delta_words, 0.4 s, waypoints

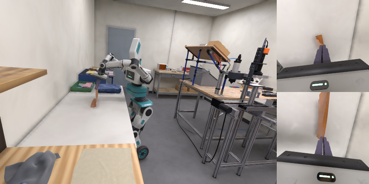R -441 417 1620, -26 95 -19, -95 -29 -15, 4. L -399 417 1388, -30 95 9, -94 -28 -18, 3. Base. Camera 1455, 3 29 96, 100 -9 0

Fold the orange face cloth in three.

R right 43 down 40 away 8 tipaway 1 tipright 4 close 4 L right 44 down 39 away 7 tipright 4 close 2 B500500500
